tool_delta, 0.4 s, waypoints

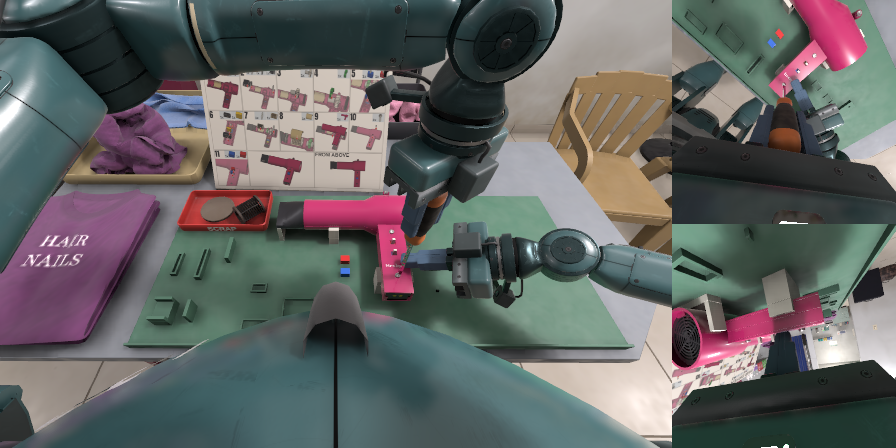R 124 414 250, -86 46 24, -27 0 -96, 0. L 107 273 225, 0 100 0, 84 0 54, 29. Base. Head 0 52. Camera 507, 0 78 62, 100 0 0

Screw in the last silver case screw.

R503500501500501500500 L503503500501500391471
